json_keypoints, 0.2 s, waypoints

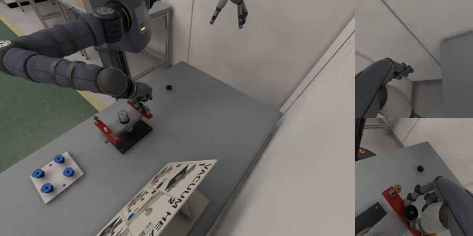R 254 -440 118, 1 0 -100, 11 99 0, 6, tips 1 32 125, 29 61 126, 6 45 69, -10 42 62, -21 41 56. L 523 -84 313, 0 0 -100, -100 0 0, 96, tips 15 12 123, 21 -106 124, 4 -106 125, -13 -107 122, -28 -104 102. Base. Camera 487 -830 587, -12 61 -78, 97 23 3
{"right": {"points": [253.2, -440.1, 237.7, 252.4, -453.0, 117.7, 255.3, -427.6, 117.7], "thumb": [1.1, 32.5, 124.7], "index": [28.6, 60.9, 125.8], "middle": [6.2, 45.1, 68.8], "ring": [-10.1, 41.6, 62.3], "little": [-21.3, 40.7, 55.7]}, "left": {"points": [523.2, -83.7, 433.0, 465.1, -83.7, 313.0, 581.1, -83.6, 313.0], "thumb": [15.1, 12.0, 123.1], "index": [21.1, -105.7, 124.2], "middle": [4.0, -106.2, 125.3], "ring": [-12.6, -106.9, 121.5], "little": [-28.1, -104.4, 102.2]}, "base": [0.0, 0.0, 0.000]}

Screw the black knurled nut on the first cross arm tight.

{"right": {"points": [253.1, -440.3, 237.5, 252.7, -450.4, 117.5, 254.9, -430.6, 117.5], "thumb": [12.2, 39.9, 123.2], "index": [22.0, 53.0, 122.8], "middle": [6.2, 44.4, 68.2], "ring": [-10.1, 41.6, 62.5], "little": [-21.0, 40.7, 55.7]}, "left": {"points": [523.2, -83.8, 433.0, 465.1, -83.8, 313.0, 581.1, -83.7, 313.0]}}
